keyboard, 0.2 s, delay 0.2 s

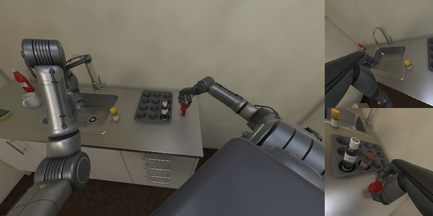R 153 646 717, -1 100 0, -63 0 78, 35, tips 18 28 149, 25 81 150, 5 80 150, -15 80 145, -33 81 130. L -363 365 460, 0 100 0, 63 0 -78, 114, tips 18 13 147, 25 -124 148, 5 -124 149, -15 -125 145, -33 -123 122. Camera 749, 0 69 73, 100 0 0

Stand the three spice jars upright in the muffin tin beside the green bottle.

R> x19 thumb 0 3 -1 index -1 -2 -1 middle 0 -1 1
